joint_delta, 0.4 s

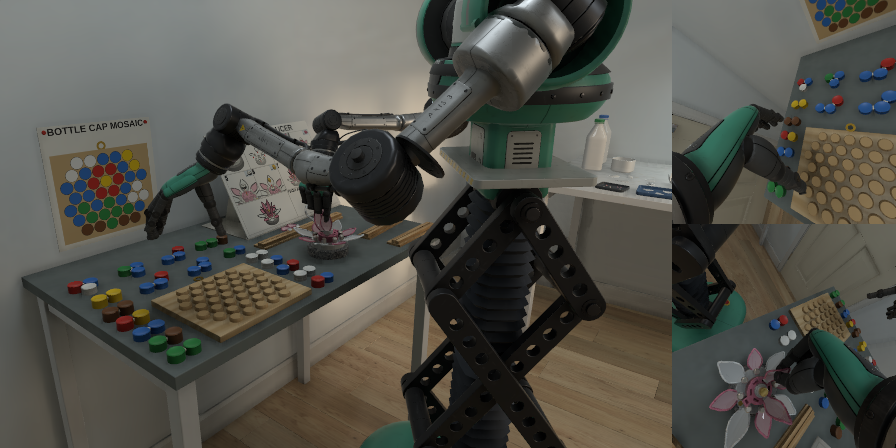R joints -14 47 -5 120 62 -77 -55, 302 -249 108, -2 -21 -98, 20 96 -21, 0, tips 16 37 125, 17 49 125, 6 45 62, -10 43 56, -22 41 51. L joints 45 15 -56 85 14 -76 53, 549 14 166, 0 0 -100, -100 0 0, 96, tips 15 12 123, 21 -106 124, 4 -106 125, -13 -107 122, -28 -104 102. Torso joints 355. Base. Camera 279 882 476, 0 -95 -32, -100 0 1

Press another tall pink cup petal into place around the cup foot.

R500495491487493510491500t503514495i501494497m500500500r500500500l501500501 B500500500
